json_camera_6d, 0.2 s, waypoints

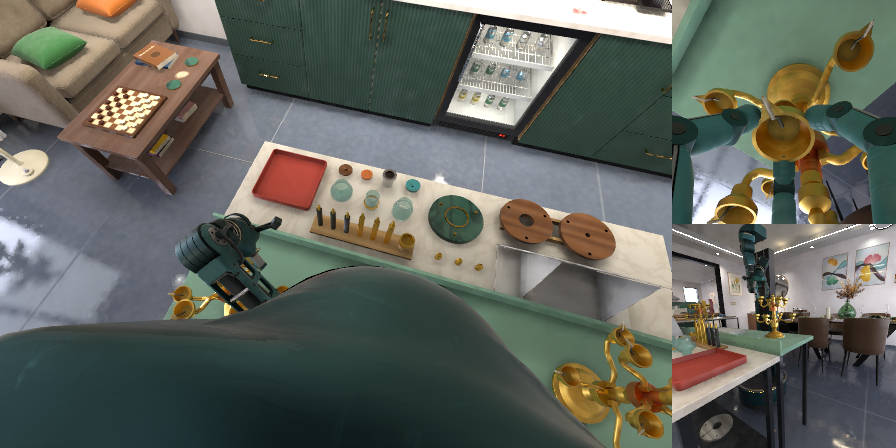R -216 83 721, -2 46 89, -13 88 -45, 40, tips 0 -29 152, 24 14 152, -25 14 152. Base. Camera 1719, 0 -46 -89
{"arm": {"position": [-0.216, 0.083, 0.721], "rotation": [0.992, 0.123, -0.038, -0.126, 0.881, -0.455], "gripper": 0.040, "thumb": [0.000, -0.029, 0.152], "index": [0.024, 0.014, 0.152], "middle": [-0.025, 0.014, 0.152]}, "base": [0.000, 0.000, 0.000]}

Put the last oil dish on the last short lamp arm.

{"arm": {"position": [-0.216, 0.084, 0.723], "rotation": [0.992, 0.123, -0.037, -0.127, 0.882, -0.455], "gripper": 0.025, "thumb": [0.000, -0.019, 0.148], "index": [0.009, 0.009, 0.147], "middle": [-0.006, 0.006, 0.144]}, "base": [0.000, 0.000, 0.000]}
